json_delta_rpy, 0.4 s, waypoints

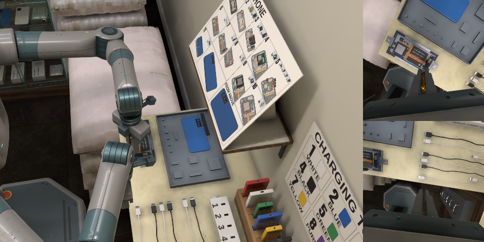R 472 -286 112, 0 0 -100, 0 -100 0, 8. L 530 -58 61, 0 1 -100, 62 -79 0, 10. Base. Camera 474 -846 1219, 17 59 -79, 98 -21 5

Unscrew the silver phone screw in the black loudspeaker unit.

{"right": {"position": {"x": 0.1, "y": -0.1, "z": -0.2}, "grip": 0.07}, "left": {"position": {"x": -0.4, "y": -0.8, "z": -2.9}, "rotation": {"roll": -0.6, "pitch": 0.1, "yaw": 40.0}, "grip": 0.00}, "base": {"forward": 0.1, "left": 0.0, "turn_left": 0.0}}
